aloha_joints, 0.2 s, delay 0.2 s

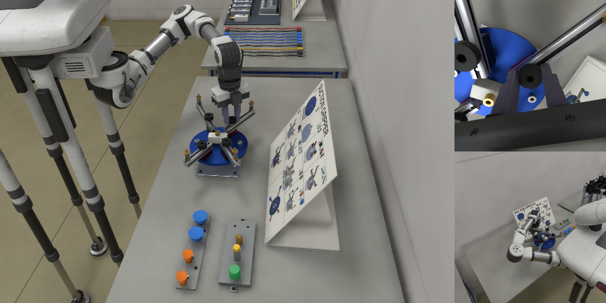R joints -56 108 77 123 68 91 -10, 619 -62 136, 0 1 -100, 86 51 1, 29. Torso joints 592. Base. Camera 661 -1060 820, -5 77 -63, 100 2 -5
[-0.972, 1.889, 1.347, 2.142, 1.189, 1.586, -0.170, 0.27, 0.592, 0.000, 0.000, 0.000]

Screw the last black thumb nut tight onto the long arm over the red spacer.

[-0.952, 1.796, 1.300, 2.146, 1.242, 1.671, 0.464, 0.21, 0.592, 0.000, 0.000, 0.000]
